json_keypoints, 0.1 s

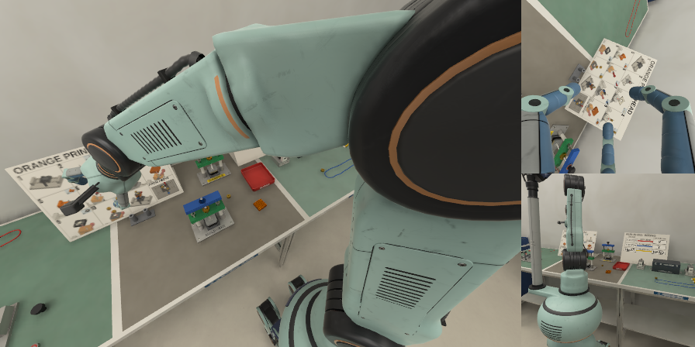R 463 354 318, 56 48 -67, 76 3 65, 77, tips 0 -53 146, 37 21 144, -38 22 145. Base. Head -31 48. Camera 41 169 652, 57 -34 -74, -52 -86 0
{"arm": {"points": [395.6, 296.0, 398.7, 426.4, 351.9, 286.1, 499.7, 355.2, 349.7], "thumb": [0.0, -52.9, 146.4], "index": [36.8, 21.4, 144.5], "middle": [-38.4, 21.9, 145.5]}, "base": [0.0, 0.0, 0.000], "head": [-0.541, 0.838]}

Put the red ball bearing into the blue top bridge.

{"arm": {"points": [374.8, 317.0, 395.6, 414.9, 381.3, 294.8, 470.3, 384.9, 349.0], "thumb": [0.0, -43.5, 144.5], "index": [25.9, 14.9, 132.8], "middle": [-27.9, 15.9, 134.3]}, "base": [0.0, 0.2, 0.000]}
